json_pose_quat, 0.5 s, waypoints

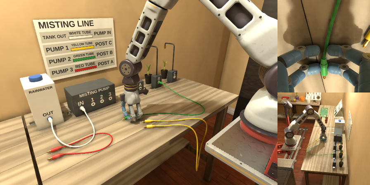R 756 245 0, 1 3 -100, -99 15 0, 10, tips 18 -13 131, 18 13 130, -18 13 131, -18 -13 131. Base. Camera 205 622 443, 72 -56 -42, -62 -78 -2
{"arm": {"position": [0.756, 0.245, 0.000], "rotation": [0.013, -0.653, 0.757, 0.011], "gripper": 0.010, "thumb": [0.018, -0.013, 0.131], "index": [0.018, 0.013, 0.130], "middle": [-0.018, 0.013, 0.131], "ring": [-0.018, -0.013, 0.131]}, "base": [0.000, 0.000, 0.000]}

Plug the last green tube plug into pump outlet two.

{"arm": {"gripper": 0.000, "thumb": [0.019, -0.006, 0.131], "index": [0.018, 0.004, 0.131], "middle": [-0.018, 0.014, 0.130], "ring": [-0.018, -0.014, 0.131]}}
